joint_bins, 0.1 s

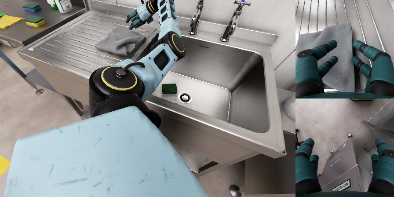R joints 145 54 -126 110 -59 91 136, 418 -242 1033, 0 0 -100, 0 100 0, 112, tips 19 -66 131, 19 66 131, -19 66 131, -19 -66 131. L joints 71 35 61 48 85 83 -46, 254 803 970, -58 50 -64, 77 59 -23, 29, tips 18 23 131, 19 -22 130, -19 -22 130, -19 22 130. Torso joints 611. Camera 78 70 1302, 20 56 -80, 94 -34 0

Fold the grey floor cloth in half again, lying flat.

128 128 128 128 128 128 128 255 128 128 128 128 128 128 128 128 128 128 128 128 125 128 130 126 128 126 130 80 128 128 128 128 128 128 128 128 128 128 128 128 128
